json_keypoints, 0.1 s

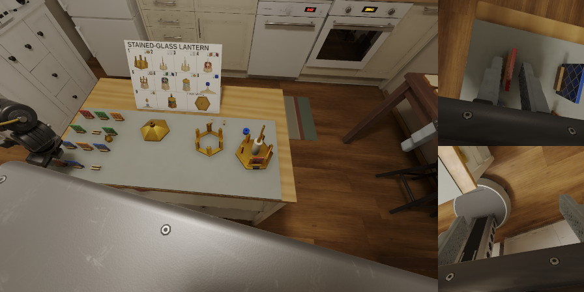R 404 -377 368, 0 0 -100, 0 -100 0, 110. L 247 726 61, -8 46 -88, 99 17 0, 22. Base. Head 15 59. Camera 116 18 685, 49 13 -86, 26 -97 0
{"right": {"points": [403.8, -377.0, 487.6, 403.8, -312.1, 367.6, 403.7, -442.1, 367.7]}, "left": {"points": [256.7, 670.0, 166.6, 268.1, 729.2, 60.8, 226.8, 722.3, 60.8]}, "base": [0.0, 0.0, 0.000], "head": [0.260, 1.033]}

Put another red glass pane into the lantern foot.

{"right": {"points": [403.3, -377.2, 487.7, 403.4, -312.3, 367.7, 403.3, -442.3, 367.8]}, "left": {"points": [255.9, 669.8, 164.1, 267.6, 728.9, 58.2, 226.3, 722.0, 58.1]}, "base": [0.1, 0.0, 0.000], "head": [0.258, 1.033]}
